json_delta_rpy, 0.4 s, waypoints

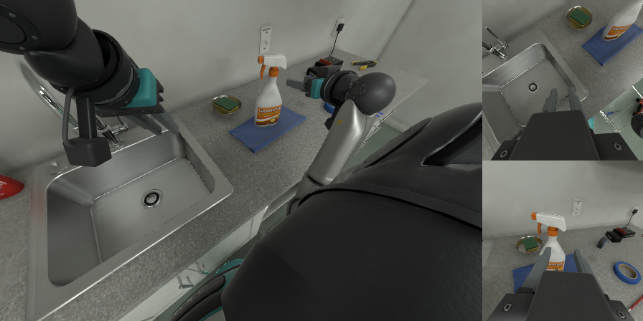R 346 -459 241, 87 -34 -35, -36 -93 1, 46. L 350 -66 263, 39 -25 -89, -51 -86 1, 22. Camera 70 -44 478, 48 -36 -80, -59 -80 0

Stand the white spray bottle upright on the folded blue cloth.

{"done": true}
